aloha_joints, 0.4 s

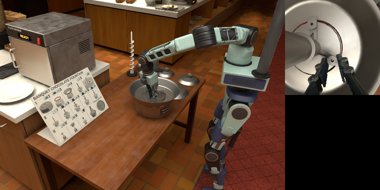R joints -64 77 -59 93 62 62 106, 471 167 143, -13 -19 -97, -85 52 1, 24. Torso joints 450. Base. Camera 152 1313 923, 27 -80 -54, -95 -33 1
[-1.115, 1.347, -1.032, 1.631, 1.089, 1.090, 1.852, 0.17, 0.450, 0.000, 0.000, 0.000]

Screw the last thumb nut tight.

[-1.117, 1.341, -1.031, 1.641, 1.097, 1.078, 1.848, 0.28, 0.450, 0.000, 0.000, 0.000]
